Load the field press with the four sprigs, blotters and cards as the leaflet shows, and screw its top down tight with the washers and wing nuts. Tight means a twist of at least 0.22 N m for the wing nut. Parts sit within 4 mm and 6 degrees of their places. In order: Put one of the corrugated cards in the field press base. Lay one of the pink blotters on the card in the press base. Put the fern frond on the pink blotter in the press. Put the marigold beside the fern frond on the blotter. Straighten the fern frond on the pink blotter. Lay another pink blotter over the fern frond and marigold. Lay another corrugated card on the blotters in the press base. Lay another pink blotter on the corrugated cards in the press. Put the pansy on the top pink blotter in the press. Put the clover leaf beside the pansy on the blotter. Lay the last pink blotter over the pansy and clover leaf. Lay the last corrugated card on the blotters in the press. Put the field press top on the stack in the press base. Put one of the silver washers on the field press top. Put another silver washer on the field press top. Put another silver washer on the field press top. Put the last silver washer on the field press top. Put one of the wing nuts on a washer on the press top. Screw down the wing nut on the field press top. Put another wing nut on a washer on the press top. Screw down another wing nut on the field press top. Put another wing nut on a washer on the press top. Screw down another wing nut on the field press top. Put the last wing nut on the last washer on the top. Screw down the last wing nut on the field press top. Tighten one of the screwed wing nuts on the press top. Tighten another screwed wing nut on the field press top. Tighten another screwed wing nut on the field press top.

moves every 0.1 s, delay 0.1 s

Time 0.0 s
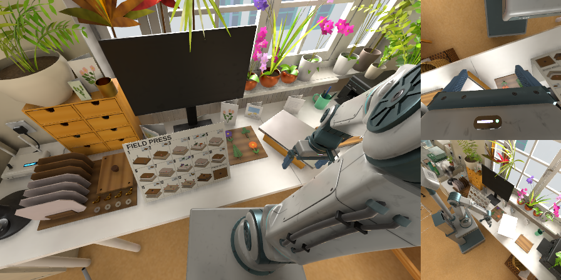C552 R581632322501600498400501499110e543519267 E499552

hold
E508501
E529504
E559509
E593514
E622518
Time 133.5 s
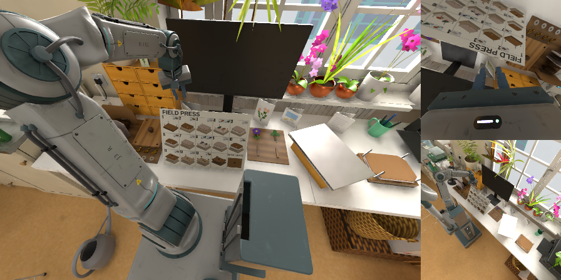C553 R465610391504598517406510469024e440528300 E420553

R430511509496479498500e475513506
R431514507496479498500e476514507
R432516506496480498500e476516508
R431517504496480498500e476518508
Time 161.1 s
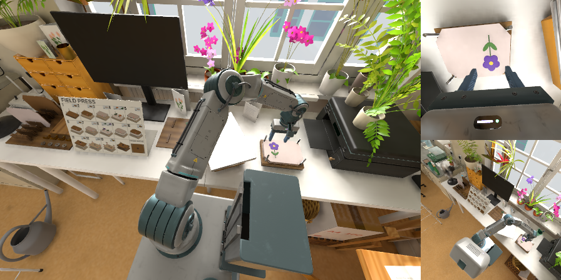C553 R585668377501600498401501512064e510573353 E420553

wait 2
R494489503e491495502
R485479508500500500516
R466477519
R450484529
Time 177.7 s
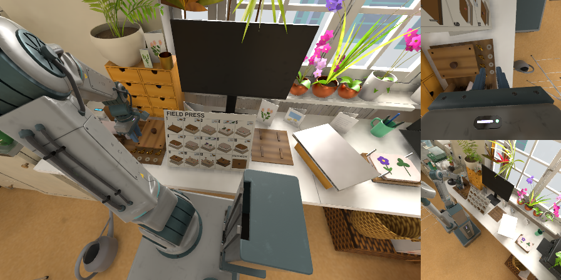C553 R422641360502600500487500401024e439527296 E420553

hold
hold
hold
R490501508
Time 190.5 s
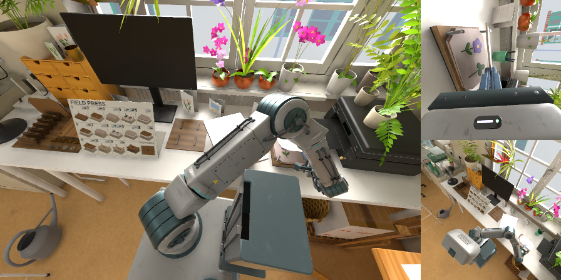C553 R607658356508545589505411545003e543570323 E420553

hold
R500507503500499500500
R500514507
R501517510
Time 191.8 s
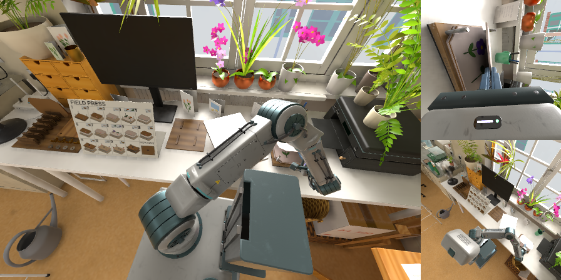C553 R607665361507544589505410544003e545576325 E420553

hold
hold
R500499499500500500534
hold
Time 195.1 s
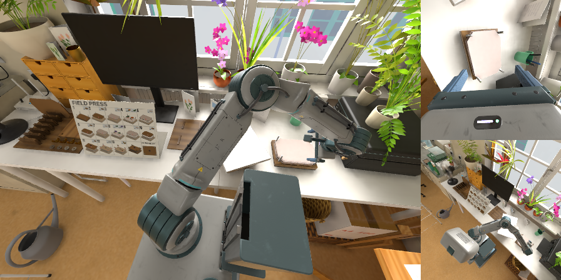C553 R607645355504585552509448585110e525560334 E420553

B541500499
B547500498
B553500498
B559500498
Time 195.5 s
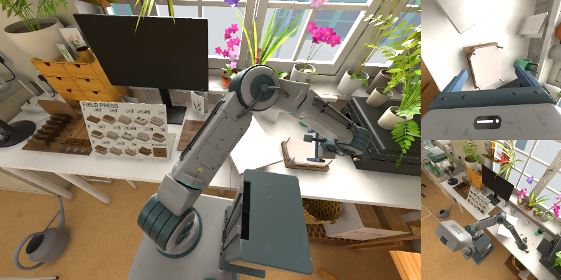C553 R607645355504585552509448585110e525560334 E420553

B564500498
B568500497
B571500497
B573500497
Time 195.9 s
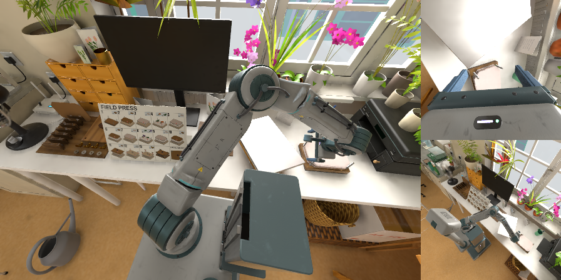C553 R607645355504585552509448585110e525560334 E420553

B574500497
B575500497
B576499497
B575499497
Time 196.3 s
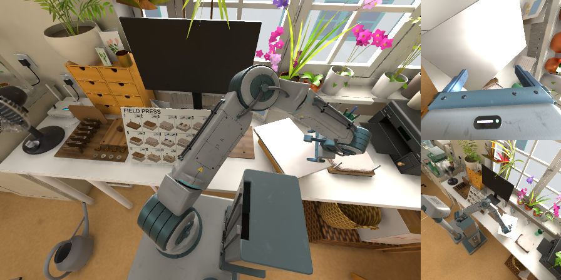C553 R607645355504585552509448585110e525560334 E420553

B573500498
B570500500
B566500499
B562500497
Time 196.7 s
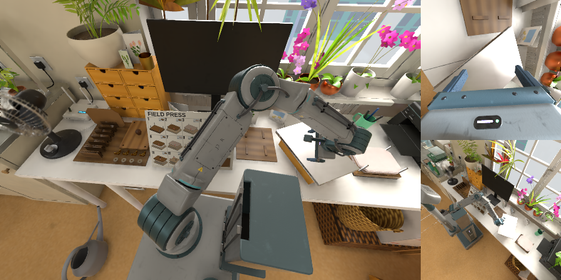C553 R607645355504585552509448585110e525560333 E420553

B557500498
B552500498
B545500498
B539500498
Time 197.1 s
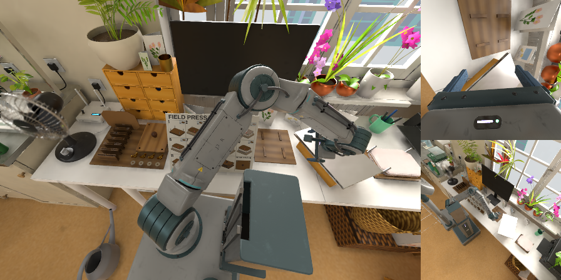C553 R607645355504585552509448585110e525560334 E420553

B532500498
B524500499
B516500500
B508500500
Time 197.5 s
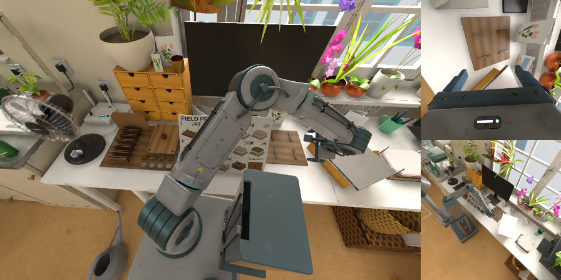C553 R607645355504585552509448585110e525560333 E420553

hold
hold
hold
hold
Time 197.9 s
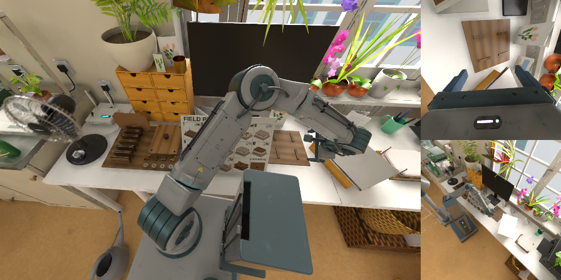C553 R607645355504585552509448585110e525560334 E420553

hold
R499498500500499500460
R491490501499496497460
R481479503498492494460
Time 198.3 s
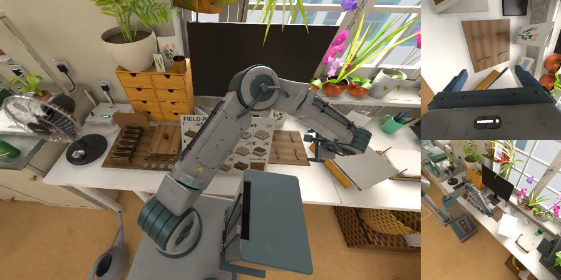C553 R606645355504585552509448585108e525559333 E420553

R468467507496487491460
R458460509494483489460
R451457512494480487485
R447459514493478487500e441464487
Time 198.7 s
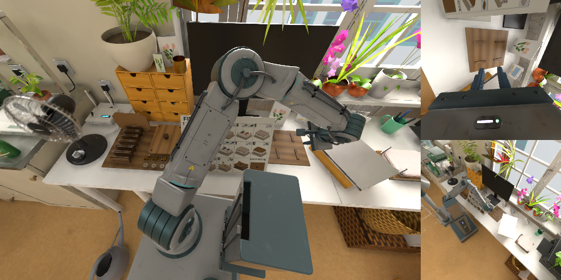C553 R595633357506587549488452587028e511548332 E420553

R445463515493477487500e441467482
R442468517492477487500
R438473519492477488500
R436477521492477488500
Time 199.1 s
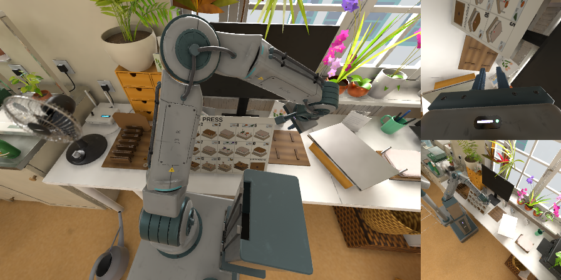C553 R572618362508590542453466581024e487533324 E420553

R435483522492477489500e455482466
R434488523492477489500e460487469
R434495525493478490500e464492475
R434500527493478491500e467496483
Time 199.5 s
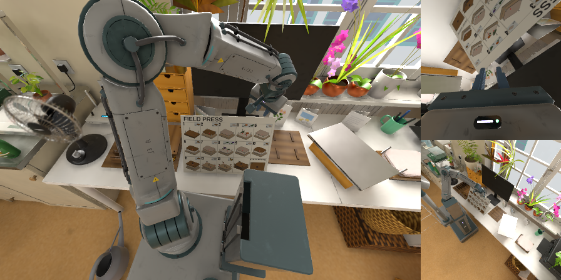C553 R542610372512593535422487561024e465524308 E420553

R435505526493479491500e469501491
R435508525492479492500
R435510525493479492500
R435509525493479492500
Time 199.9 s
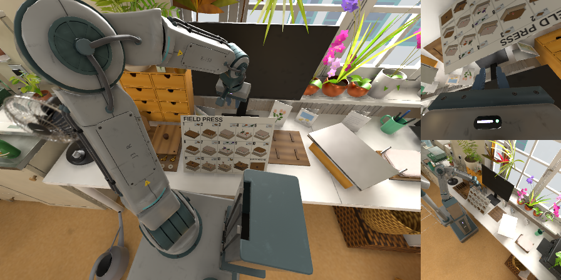C553 R519612381514595530408501538024e455525305 E420553

R435509525493479493500e468511505
R436510524492479493500
R435512523492479493500
R434513521492478494500
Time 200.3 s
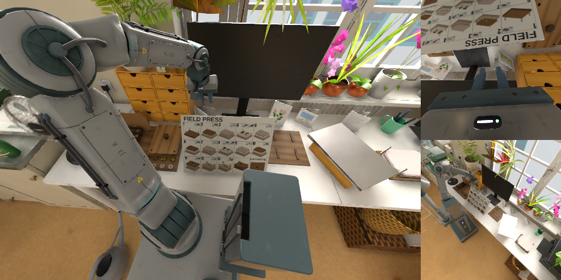C553 R493616391516596524401515508024e442529307 E420553

R434514517492477494500
R434515513491475494500e473516506
R434517510491474494500
R434519508490473494500
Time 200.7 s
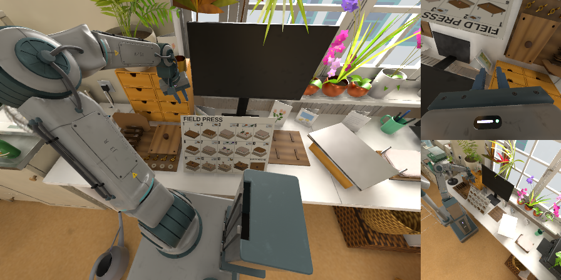C553 R466621398519597518406523474024e430536309 E420553

R434521504489473494500
R434522500489472494500
R435525495489471495500e478519504
R436526490488470496500e478520504
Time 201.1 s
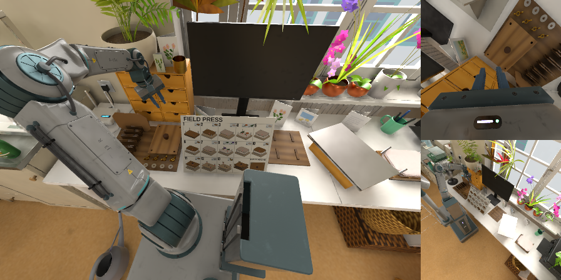C553 R435631400523597510430523432024e419545312 E420553

R436527488488470496500
R436527488488470497500
R437527494488471498500
R439524504488473498500
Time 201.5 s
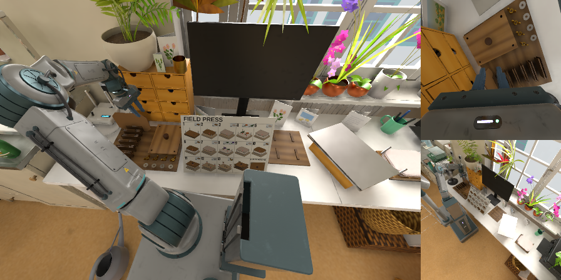C553 R412640396525597504462514408024e412551314 E420553

R449518523491480499500
R460512539494487500500
R475506542
R486503534499498501500
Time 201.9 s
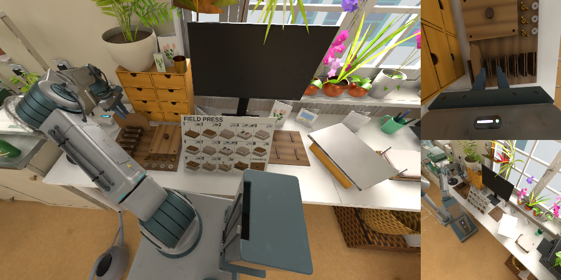C553 R391648404527596499492501400024e407568327 E420553

R494500519
R499500508
hold
hold
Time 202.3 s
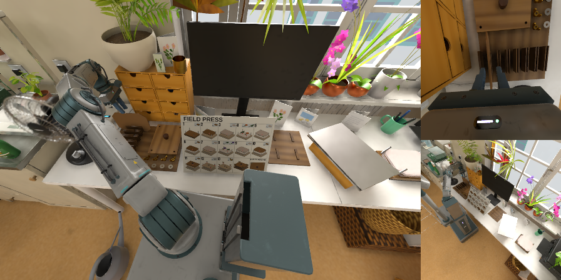C553 R387649413526596498494500400024e409579337 E420553

hold
R500506503
R501512506
R501517507
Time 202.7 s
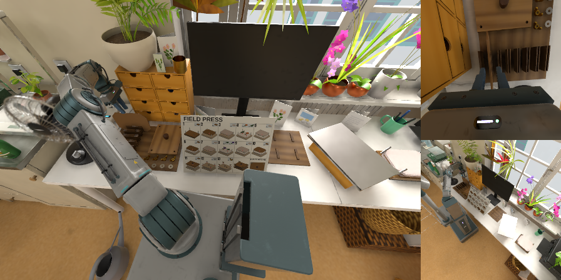C553 R387651414526596498494500400024e409579337 E420553

R500517505
R500518501
R500515500e495508499
R500509499
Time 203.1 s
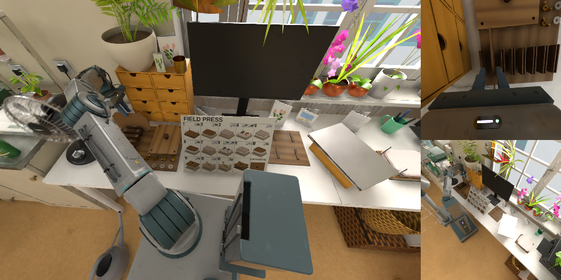C553 R387658416526596498493500400024e409584339 E420553

hold
R500500500
R500500500500500500476
R500500500
hold
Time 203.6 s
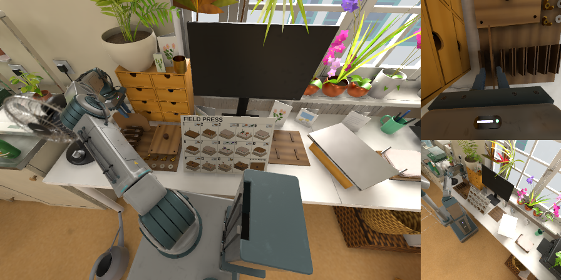C553 R387659416526596498493500400024e408586339 E420553

hold
hold
hold
hold
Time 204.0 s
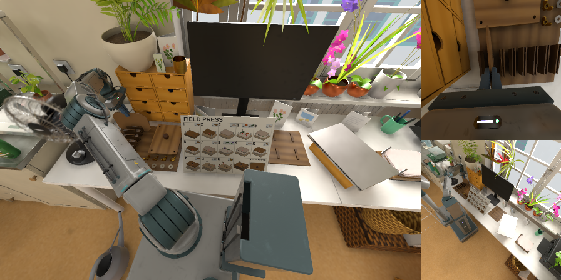C553 R387659416526596498493500400003e408586339 E420553

hold
R500484501
R500469500
R500461500
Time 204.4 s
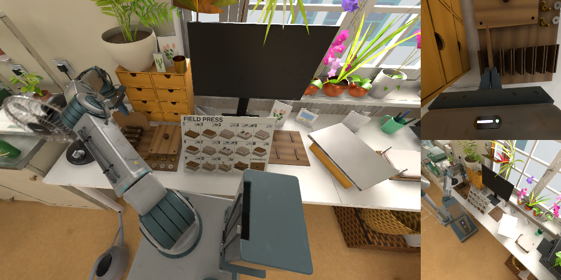C553 R387656415526596498493499400003e408585339 E420553

R500465497
R500474488
R500483473
R502486456
